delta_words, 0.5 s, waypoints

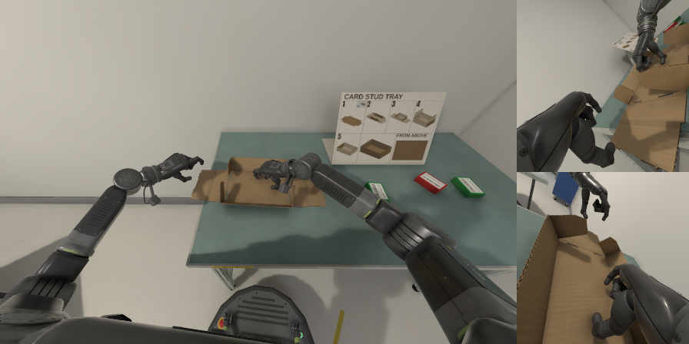R 24 556 435, -16 98 12, -82 -20 54, 38, tips 14 11 114, 15 85 118, 6 44 74, -10 40 66, -22 39 59. L -249 507 459, 36 80 48, -65 59 -49, 42, tips 14 -8 117, 15 -85 118, 6 -44 74, -10 -40 66, -21 -39 59. Base. Head 6 46. Camera 571, 0 75 67, 100 0 0

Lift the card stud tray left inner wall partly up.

R down 12 near 1 tipleft 1 open 2t501498502i500500500m500500500r500500499l501499501 L right 3 down 38 near 1 tipaway 1 ccw 1 close 1t500500500i500500500m500500500r500500500l500500500 B500500500
